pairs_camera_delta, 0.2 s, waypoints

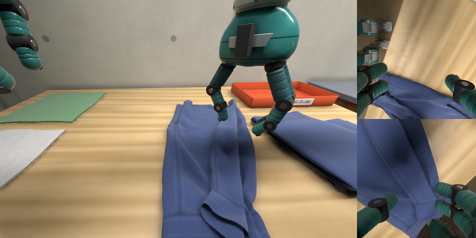R 108 -2 231, 8 87 49, 75 27 -60, 44, tips 0 -32 146, 12 30 147, -12 30 147. L -163 -53 127, 0 85 53, -39 -49 78, 69, tips 0 44 146, 12 -43 147, -12 -42 146. Base. Head -20 32. Camera 264, 0 -85 -53

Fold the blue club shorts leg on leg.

R: position x=-10 y=+23 z=+3 rotation rx=-1.9 ry=-5.1 rz=-7.4 grip=+1 thumb thumb_x=+0 thumb_y=+0 thumb_z=+0 index index_x=+0 index_y=+0 index_z=+0 middle middle_x=+0 middle_y=+0 middle_z=+0 | L: position x=+0 y=+0 z=+0 grip=-1 thumb thumb_x=+0 thumb_y=+0 thumb_z=+0 index index_x=+0 index_y=+0 index_z=+0 middle middle_x=+0 middle_y=+0 middle_z=+0 | base forward=+0 left=+0 turn_left=+0.0 | head pan=-0.3 tilt=+0.0
